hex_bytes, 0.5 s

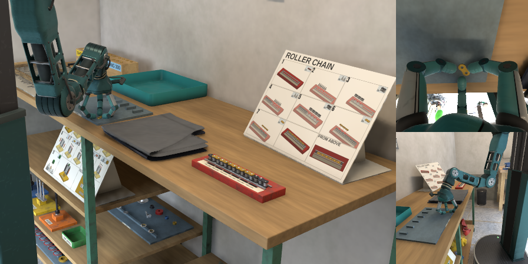R -321 544 1672, 0 100 0, 11 0 -99, 25, tips 0 -21 136, 19 11 136, -17 10 136. Base. Camera 551, 1 33 94, 100 -3 0

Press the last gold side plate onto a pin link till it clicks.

8028006FB800800800D078008008007F27FE7FE800800800800800800
